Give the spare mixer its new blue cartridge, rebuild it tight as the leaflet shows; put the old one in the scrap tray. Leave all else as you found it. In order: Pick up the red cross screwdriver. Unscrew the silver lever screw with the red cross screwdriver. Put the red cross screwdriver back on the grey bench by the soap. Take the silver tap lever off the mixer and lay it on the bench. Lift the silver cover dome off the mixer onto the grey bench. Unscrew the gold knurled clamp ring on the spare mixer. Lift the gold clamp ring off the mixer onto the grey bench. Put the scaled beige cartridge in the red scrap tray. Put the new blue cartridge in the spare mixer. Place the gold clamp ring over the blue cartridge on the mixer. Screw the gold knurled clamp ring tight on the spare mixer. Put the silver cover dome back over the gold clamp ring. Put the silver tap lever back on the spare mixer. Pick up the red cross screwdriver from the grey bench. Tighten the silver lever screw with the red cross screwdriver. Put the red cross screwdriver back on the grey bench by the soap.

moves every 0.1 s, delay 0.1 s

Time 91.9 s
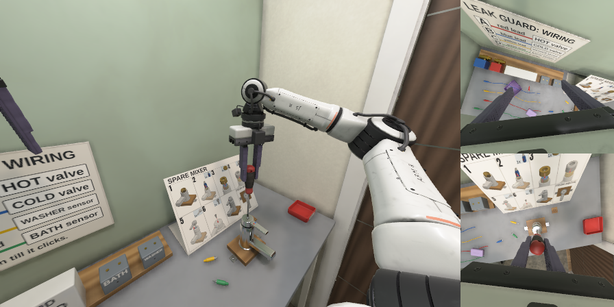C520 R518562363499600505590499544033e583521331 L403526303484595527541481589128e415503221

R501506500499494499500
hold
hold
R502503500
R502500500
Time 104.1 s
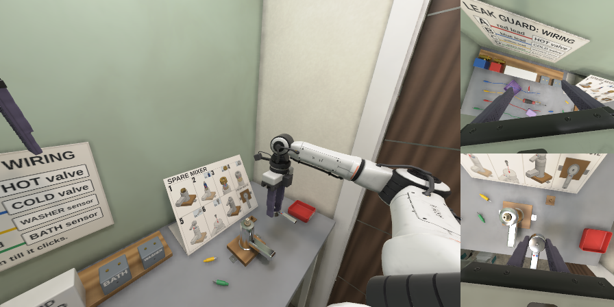C520 R545603370499600500574500568043e602547323 L403526303484595527541481589128e415503221

R513541504
R508545502
R506544501
R505540501
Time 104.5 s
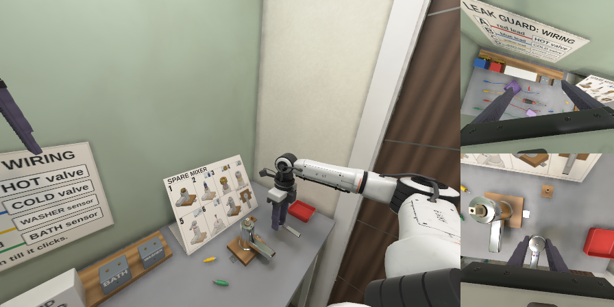C520 R551624371500600500574500568043e605551319 L403526303484595527541481589128e415503221

R503534501
R501526501
R500518500
R500511500
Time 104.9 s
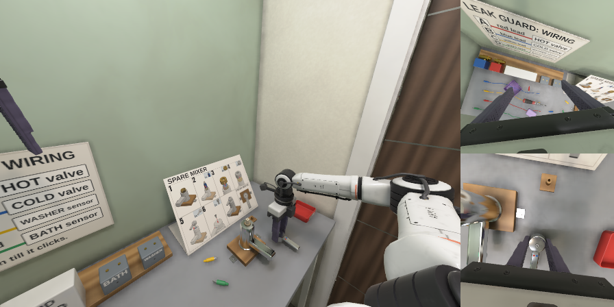C520 R552636372500600500574500568043e604550320 L403526303484595527541481589128e415503221

R500506500
hold
hold
R500501500500501500527
hold
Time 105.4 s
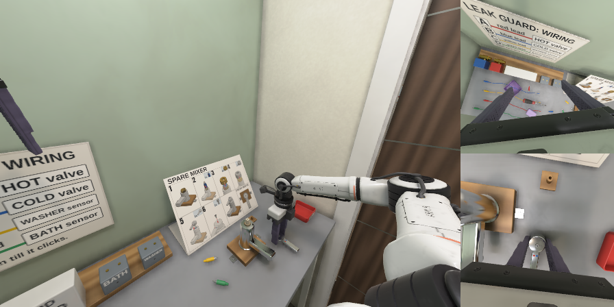C520 R552638372500600500574500568043e604550321 L403526303484595527541481589128e415503221

hold
hold
hold
hold
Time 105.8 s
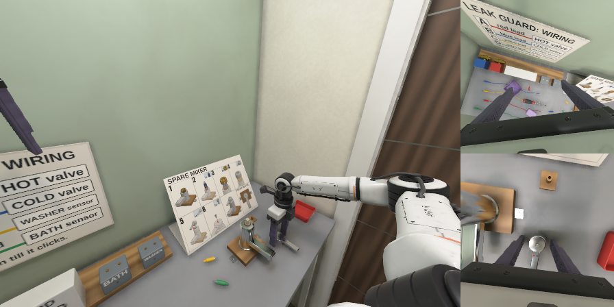C520 R552638372500600500574500567070e604550321 L403526303484595527541481589128e415503221

R500499500
R500497500
R500493500
R498485500500502500500
R496478499500504500500
